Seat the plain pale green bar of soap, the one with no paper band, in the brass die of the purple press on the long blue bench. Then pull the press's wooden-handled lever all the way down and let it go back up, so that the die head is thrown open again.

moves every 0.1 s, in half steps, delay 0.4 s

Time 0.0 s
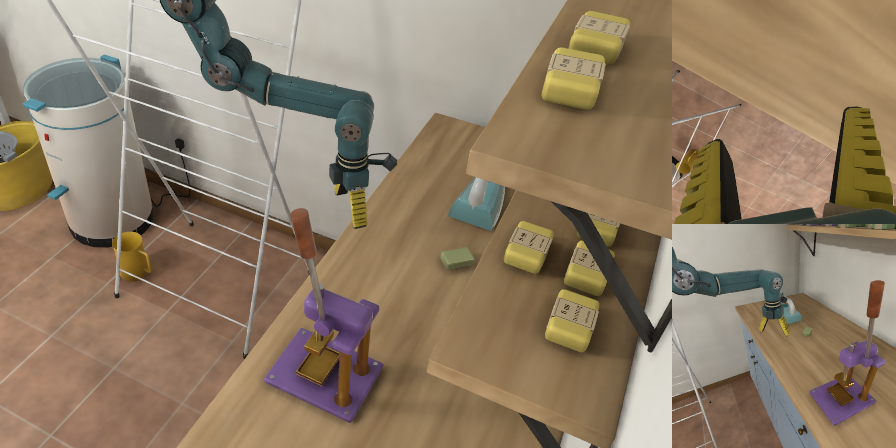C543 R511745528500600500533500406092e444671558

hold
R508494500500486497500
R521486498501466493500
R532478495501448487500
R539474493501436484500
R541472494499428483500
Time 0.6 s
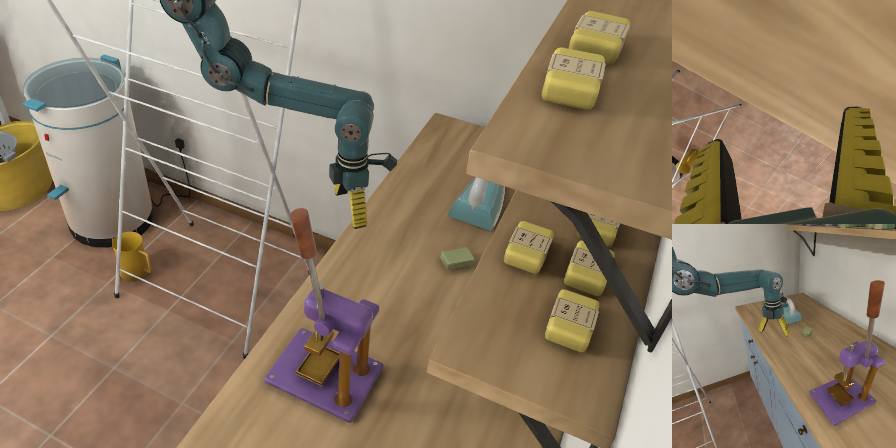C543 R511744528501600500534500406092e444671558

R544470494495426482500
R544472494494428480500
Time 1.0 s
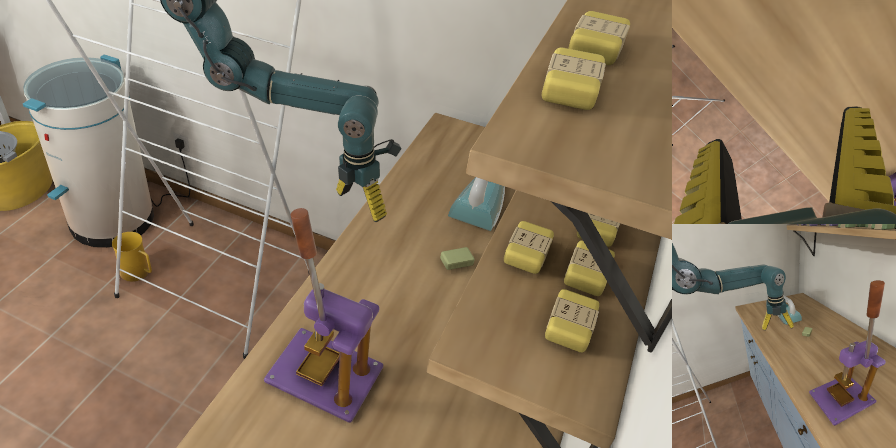C543 R519740527510599503568496427092e446671557

R544470494487430479500
R544470494485430478500
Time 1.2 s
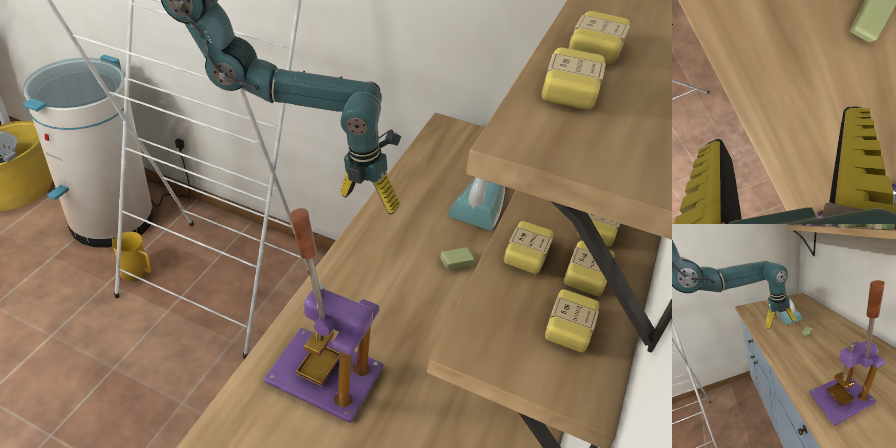C543 R523737527516599504585489449092e447670557

R542472496482430478500
R545470493481430477500
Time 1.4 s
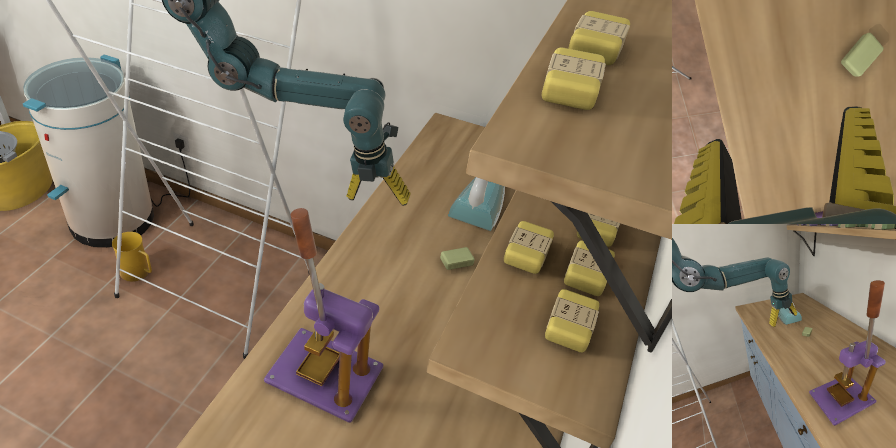C543 R527734526520598505593483467092e448670556

R544470494479432478500
R542470493477434478500
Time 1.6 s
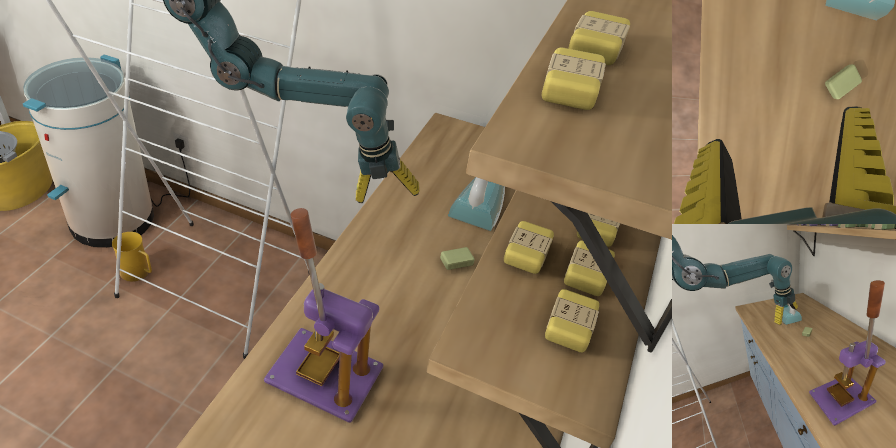C543 R532731525526596507596474494092e450669555

R542472496474434475500
R542472496472434474500
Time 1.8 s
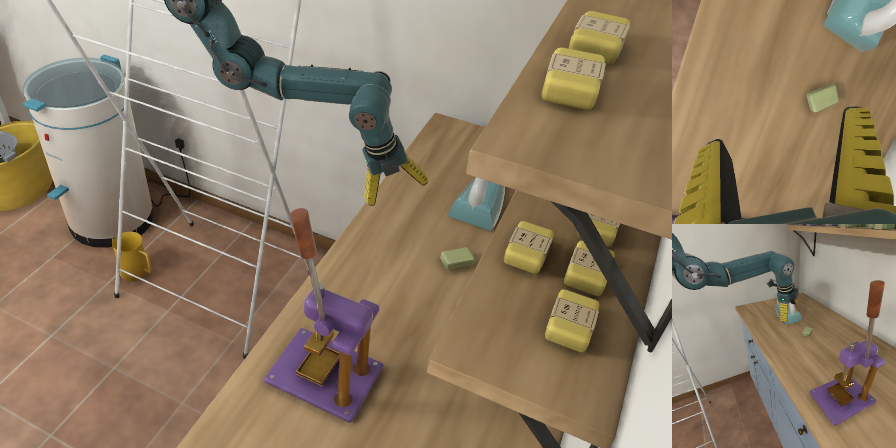C543 R538727525533594509590465527092e451668555

R544470494471434476500
R544470491468436476500
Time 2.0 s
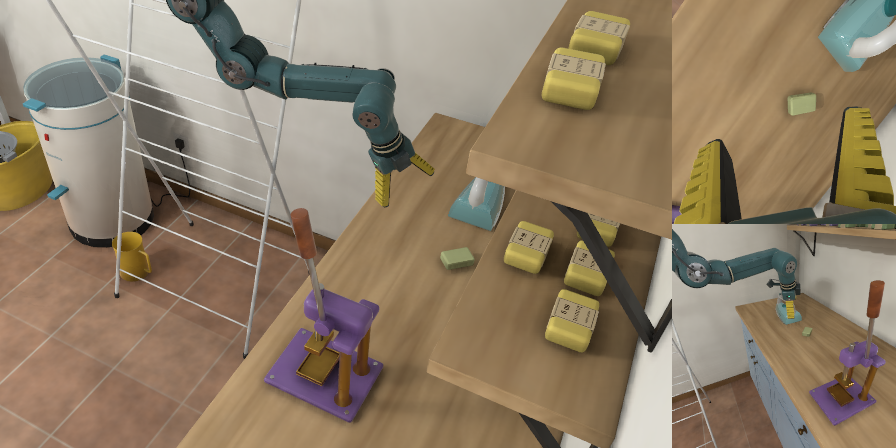C543 R542724524539592510577462551092e453667554

R542472493467438474500
R541472494465440473500
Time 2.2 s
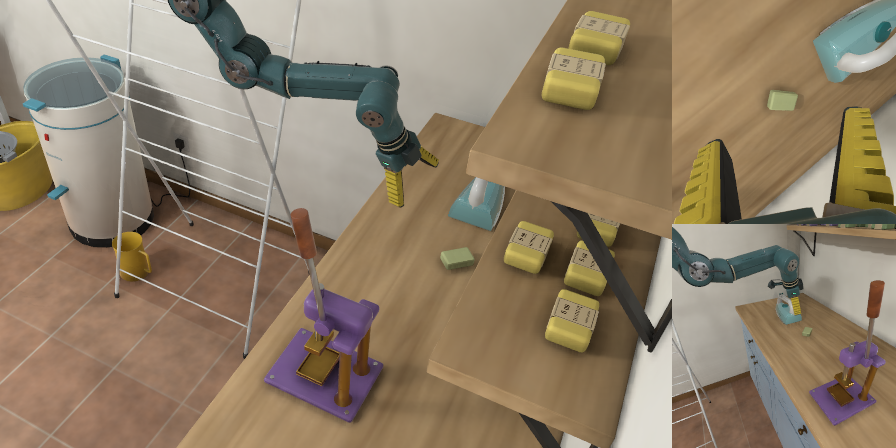C543 R547721524544589512558462572092e455667553

R542470496465442473500
R537474496468450476500
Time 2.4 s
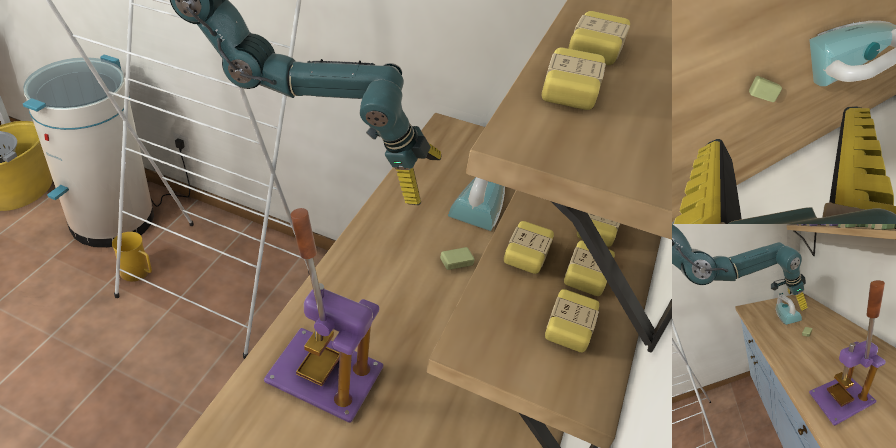C543 R551718523548587513541465584092e457666552

R528480496474464481500
R515488498484478491500
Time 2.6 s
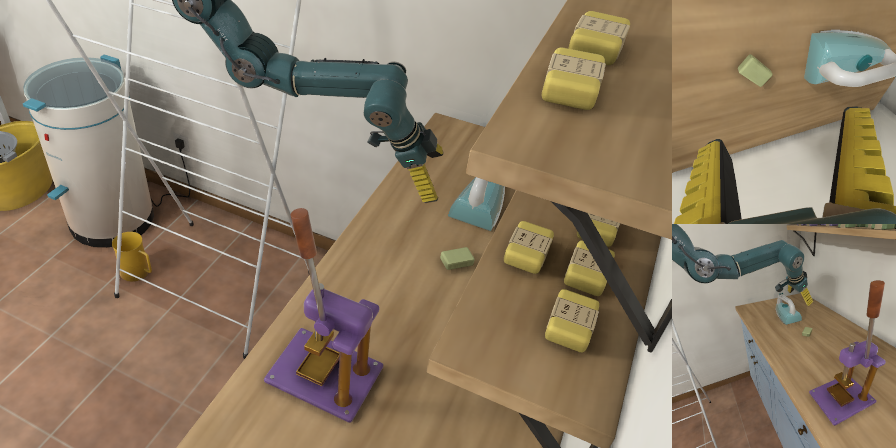C543 R556714522554583515510476597092e459665551

hold
R501498499499498499500
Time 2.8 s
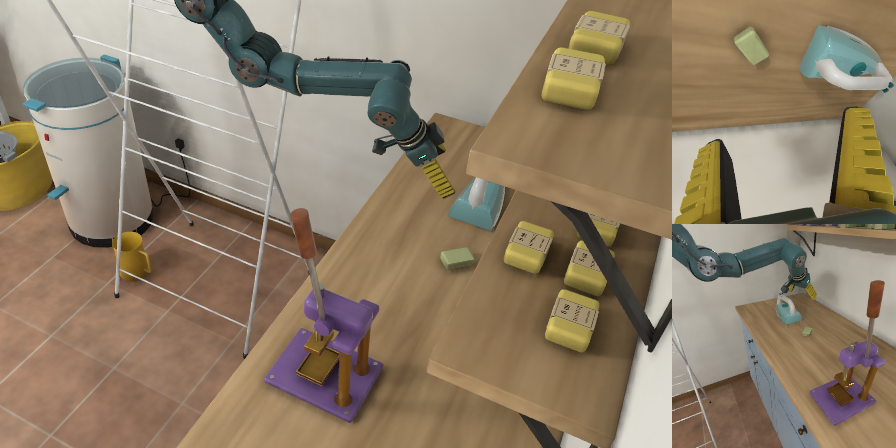C543 R561711522559579516488489599092e461664550

hold
hold
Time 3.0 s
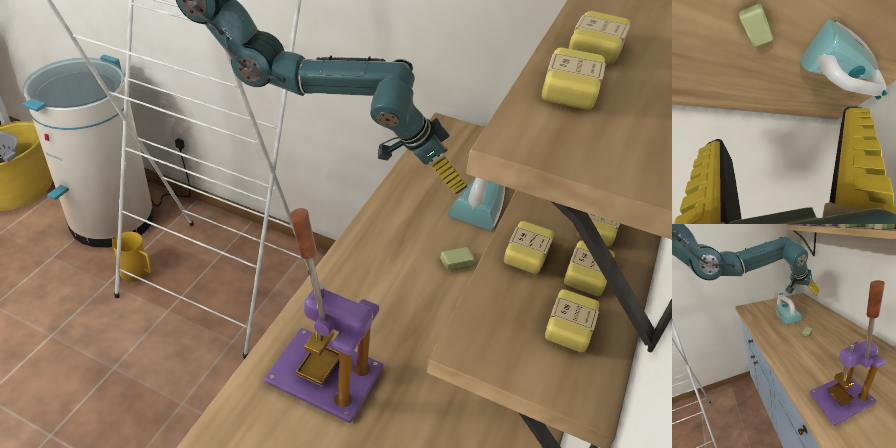C543 R563710521562577516476498597092e462663550

R500504500
R500512500e499516501
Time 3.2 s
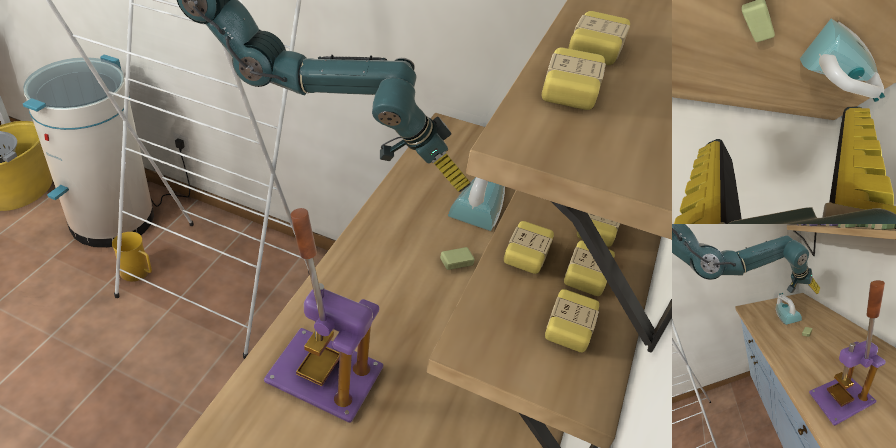C543 R564709521562577517474500597092e463663549

R500524500e499530501
R499536501e499540501
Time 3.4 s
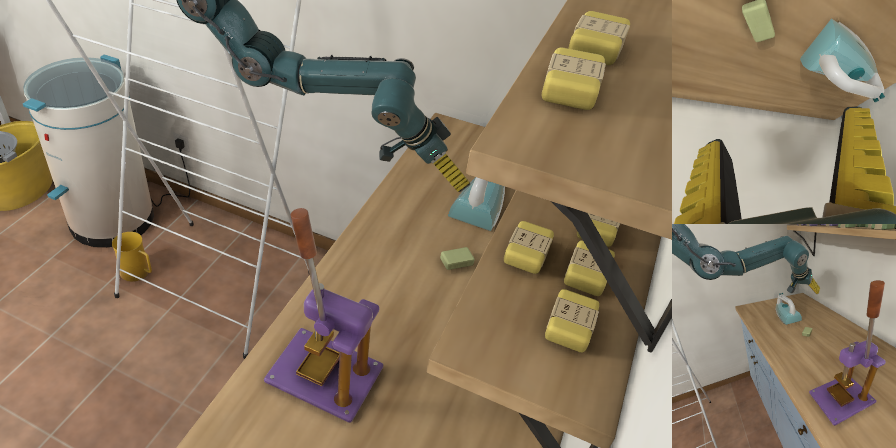C543 R564709521562577517474500596092e462663549

R500544500e500544500
R500554500e500548500
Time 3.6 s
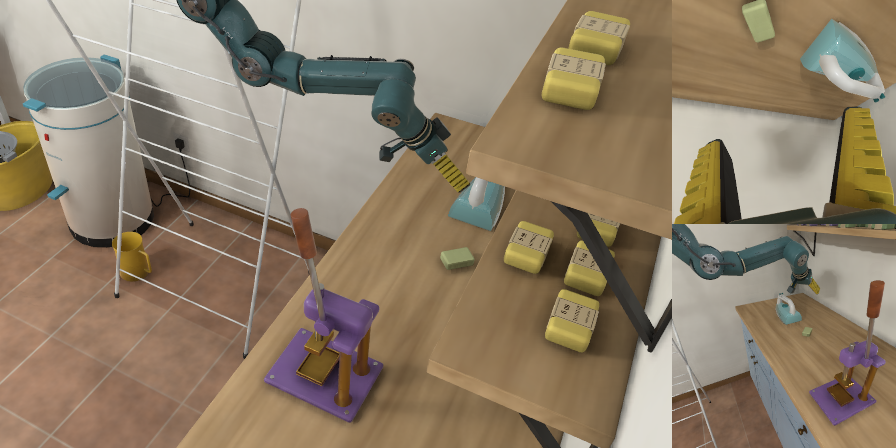C543 R564710521562577517474500597092e462663549

R500556500e500548500
R500552500e500546500
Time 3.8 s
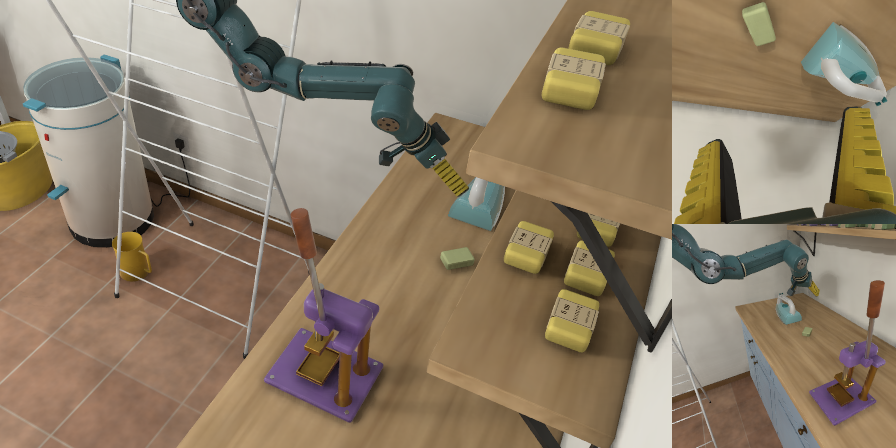C543 R564713521562577517474500597092e462666549

R500546500e500544500
R500544500e500544500
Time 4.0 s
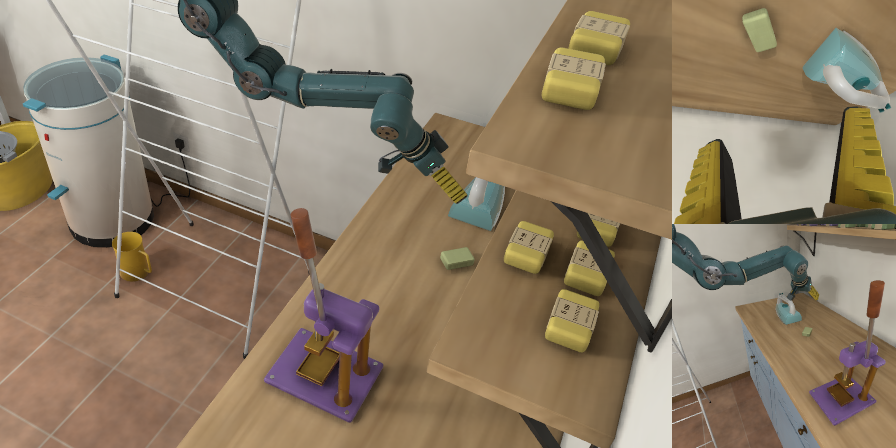C543 R564718521562577517474500597092e462671549

R500544500e500544500
R500542500e500544500
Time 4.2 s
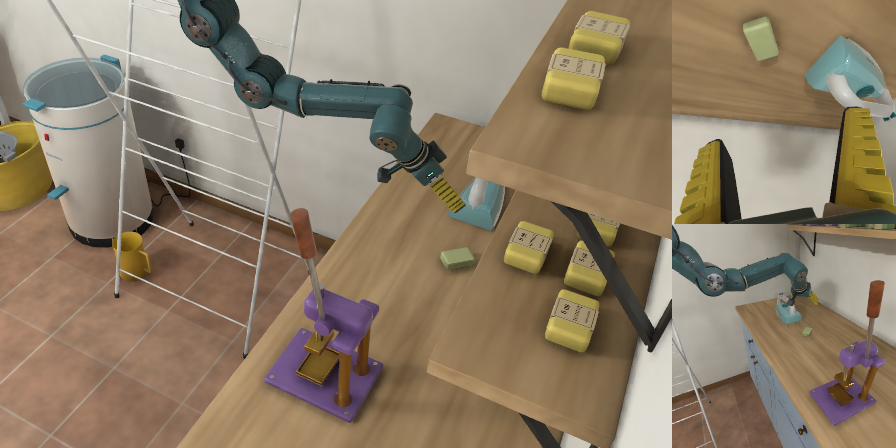C543 R564725521562577517474500597092e462676549

R500544500e500544500
R500544500e500544500
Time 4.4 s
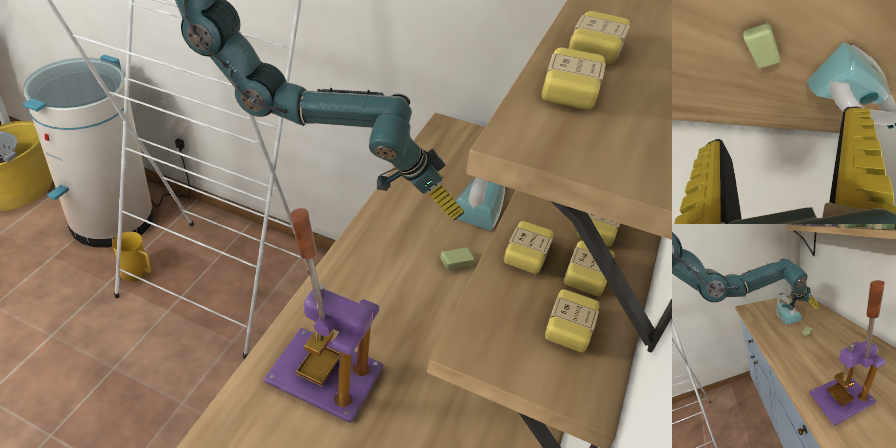C543 R564729521562577517474500597092e462681549

R500544500e500544500
R500542500e500544500
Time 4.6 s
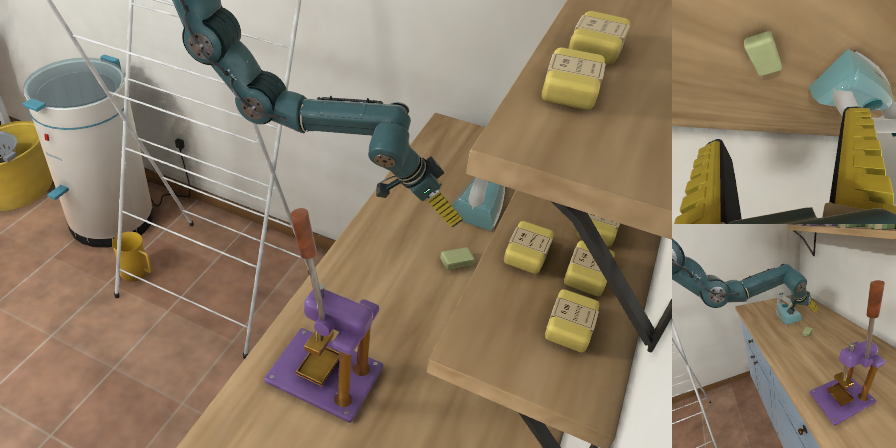C543 R564734521562577517474500597092e462686549

R500542500e500544500
R500542500e500544500
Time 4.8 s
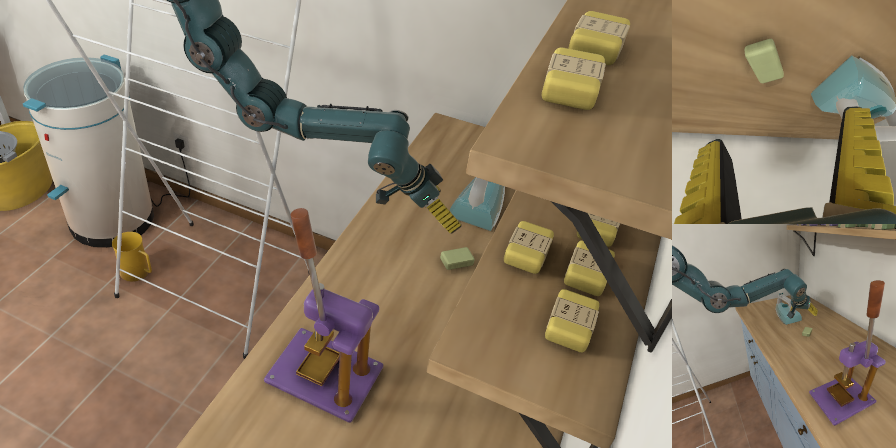C543 R564739521562577517474500597092e462690549

R500540500e500544500
R500530500e499544501
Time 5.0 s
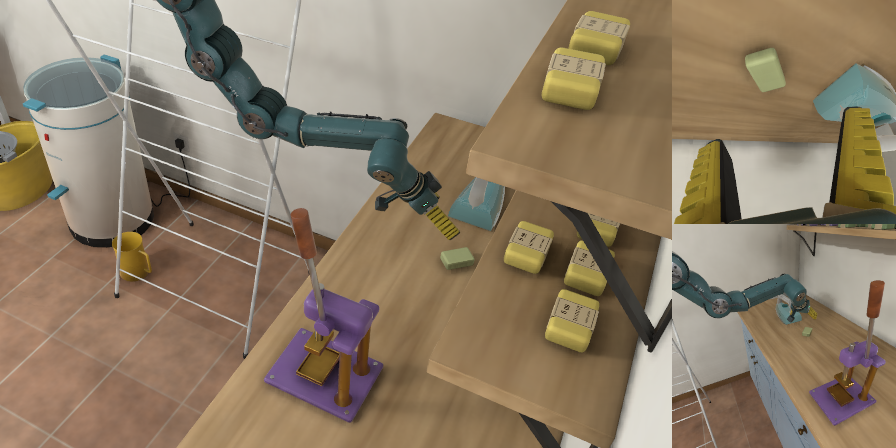C543 R564744521562577517474500597092e462695549

R500518500e500530500
R500508500
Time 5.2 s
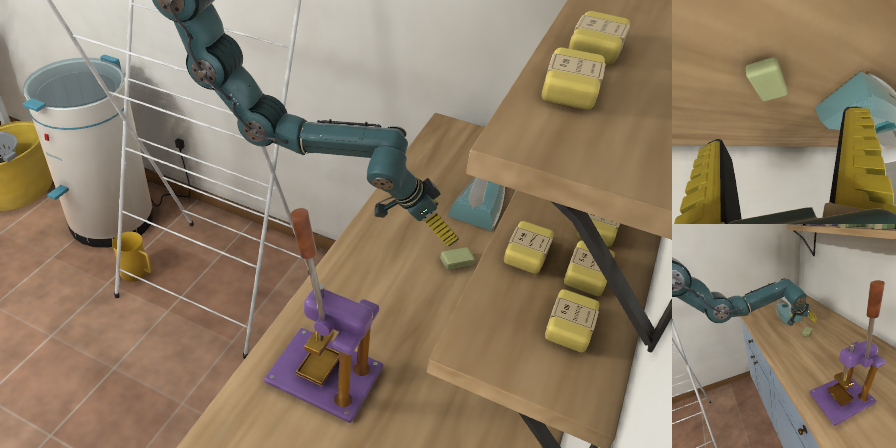C543 R564749521562577517474500597092e462700549

hold
hold
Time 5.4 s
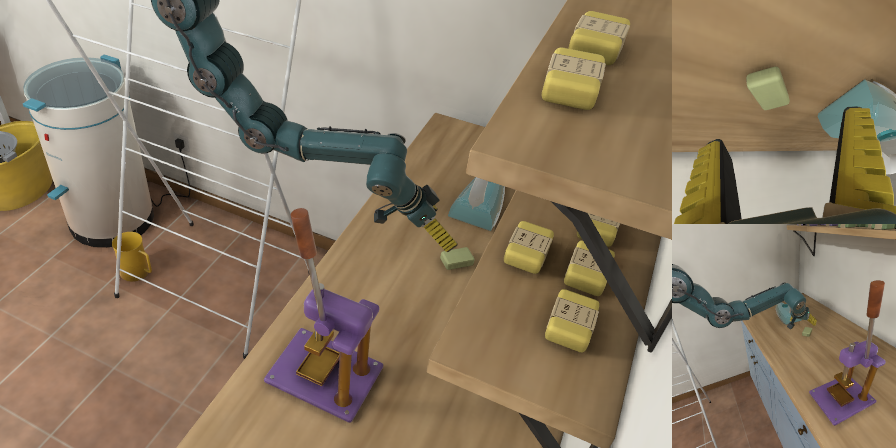C543 R564752521562577517474500597092e462705549

hold
hold
